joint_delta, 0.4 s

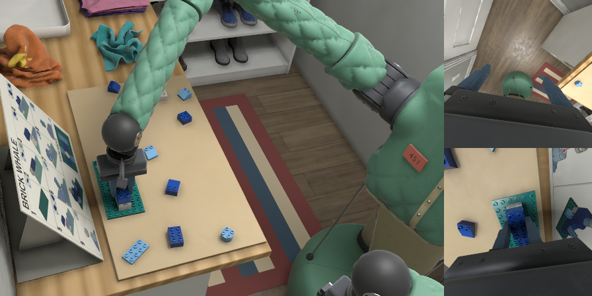R joints -46 129 30 99 114 -65 -41, 780 -461 57, 0 0 -100, 94 -35 0, 30. L joints 101 42 -81 107 -77 103 -113, 721 150 239, 0 0 -100, 0 -100 0, 110. Torso joints 454. Camera 1238 228 1134, -52 -44 -73, -75 64 14

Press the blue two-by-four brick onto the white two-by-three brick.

R501501500502499501503490 L500501500502500500501500
